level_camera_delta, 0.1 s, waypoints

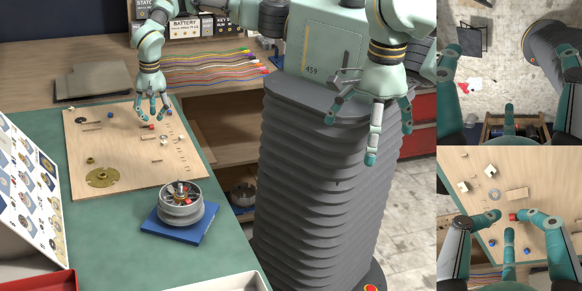R -186 743 1318, 0 100 -1, -91 1 42, 29, tips 0 -22 147, 19 11 147, -20 11 147. L 286 468 771, 0 100 0, -73 0 68, 142, tips 0 82 147, 71 -41 147, -71 -41 147. Base. Camera 1601, 1 54 84, 100 -2 0

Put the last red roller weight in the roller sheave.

R487527535500496501499t500500500i501499500m500500500 L500500500 B500500500
